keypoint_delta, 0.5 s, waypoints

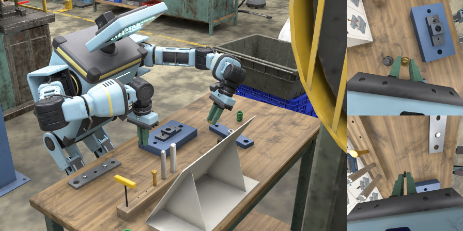R -116 802 1349, 0 100 -1, -79 0 61, 9. L 150 820 1546, -43 88 -20, -43 0 90, 22. Base. Camera 940, 0 46 89, 100 1 0

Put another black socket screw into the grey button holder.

R579516683494500507508500496 L500500500509500480490500520 B500500500
